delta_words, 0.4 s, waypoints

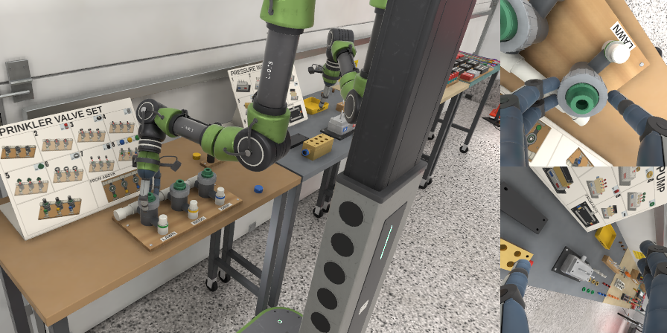R 332 531 1570, -8 71 70, -8 -71 70, 126, tips 0 -75 146, 12 74 147, -12 74 147. L -209 701 970, -1 100 0, -4 0 -100, 57, tips 0 38 146, 12 -36 147, -12 -36 147. Camera 792, 5 50 86, 99 -11 0

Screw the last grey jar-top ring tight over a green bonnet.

R right 0i500500500m500500500 L cw 1 close 22t500483497i500514498m500514498
